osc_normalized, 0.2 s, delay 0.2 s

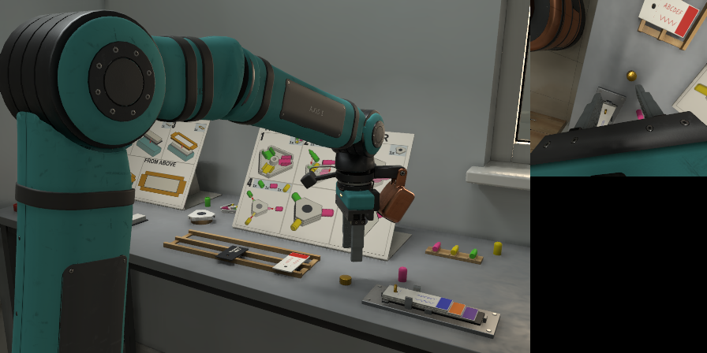R 667 106 88, 0 -1 -100, 61 79 -1, 58. Camera -53 -457 455, 64 73 -24, 75 -66 0

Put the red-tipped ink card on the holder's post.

[-0.056, 0.198, 0.000, -0.009, 0.001, 0.359, -0.06]
